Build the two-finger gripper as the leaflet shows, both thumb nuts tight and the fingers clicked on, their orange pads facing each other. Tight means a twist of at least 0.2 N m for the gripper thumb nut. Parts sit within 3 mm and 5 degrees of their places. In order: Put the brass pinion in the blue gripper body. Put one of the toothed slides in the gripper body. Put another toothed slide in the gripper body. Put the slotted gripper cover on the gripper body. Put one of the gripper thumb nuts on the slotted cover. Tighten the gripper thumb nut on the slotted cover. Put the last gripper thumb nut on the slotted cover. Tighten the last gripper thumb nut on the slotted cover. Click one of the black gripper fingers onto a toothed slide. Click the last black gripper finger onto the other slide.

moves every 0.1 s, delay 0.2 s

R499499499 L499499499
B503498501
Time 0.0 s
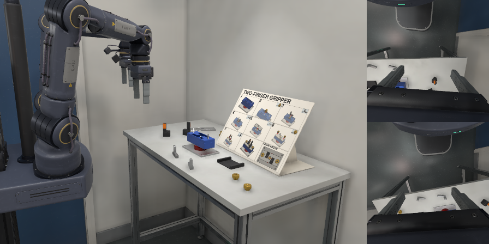C514 R461552535501600501459500591110e423481469 L435547609499600500458500591110e358482601

B512494503
B524489506
B535484509
L503501500 B544479511
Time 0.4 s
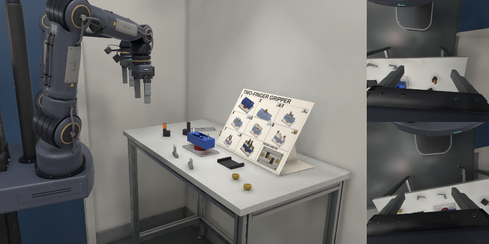C514 R465552536501600501458500591110e429481469 L438547609500600500458500591110e363482601

B552475513
B558473514
B561472515
B559473515
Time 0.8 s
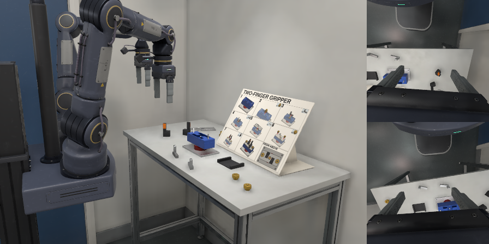C514 R484552539501600501455500589110e446481471 L456547611500600500455500589110e376482600

B556474514
B552476513
B544479511
B534484509
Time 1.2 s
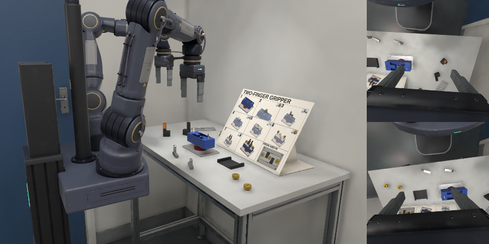C514 R513552544501600501451500587110e481481475 L481547616499600500451500587110e405482601

B522489506
R497499500 B510495502
hold
hold
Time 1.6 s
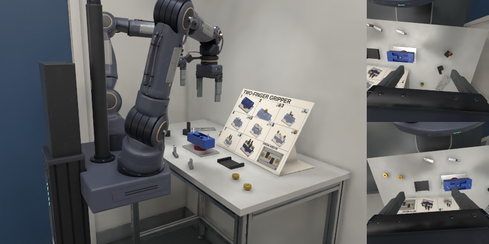C514 R524552546500600501449500586110e493481476 L491547617499600500449499586110e414482601

hold
hold
hold
hold
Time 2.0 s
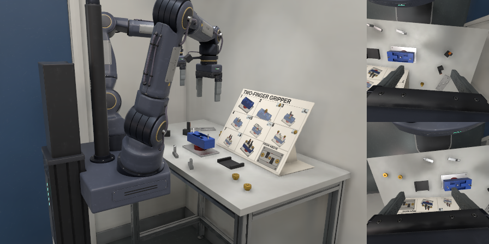C514 R524552547501600501449500586110e493481477 L491547617499600500449500586110e415482601

hold
R499511496500494500500 L502510500500499500460
R500524492500485500500 L508522502500497500460
R504535482500473500500 L520534508500495500460
R508540471500462500500 L531540515500493500500
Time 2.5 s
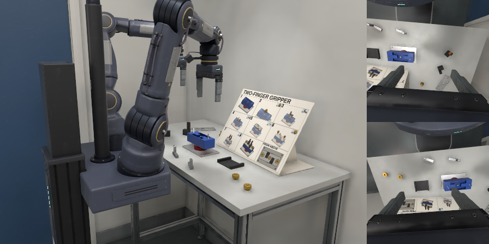C514 R524554546501600501447500585110e493481477 L491548617500600500449500586110e415482601

R509543461501457500500 L540544521500492500500
R509543457501455500500 L545546524501491499460
R507538459500455500500 L546549525501491499460
R506532464500457499500 L546551525501492499472
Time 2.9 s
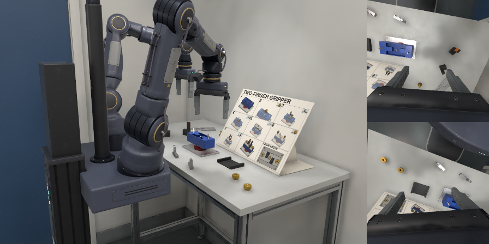C514 R527572534500600501410499544110e493482471 L505567624498600499440499580073e436486607

R504522475500467499500 L547551525500492499500
R502511486500478500500 L548548524500491499500
R501504495500489500500 L549546526501491499500
R500501498 L549544526501492499500
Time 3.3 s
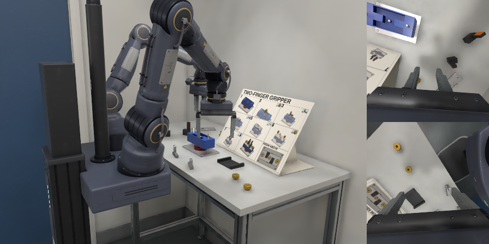C514 R530584521499600501400500492110e492482468 L525587634498600499431499572038e460499614

L544537522501492499500
L537530518501492499500
L526519512501493499500
L514510507500496499500
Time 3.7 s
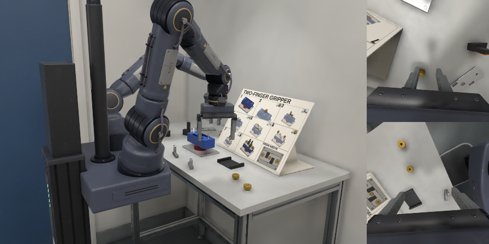C514 R531585521499600501401499486110e492482468 L544605643498600500423499564038e479519617

L505502502500498499500
hold
hold
L500499500
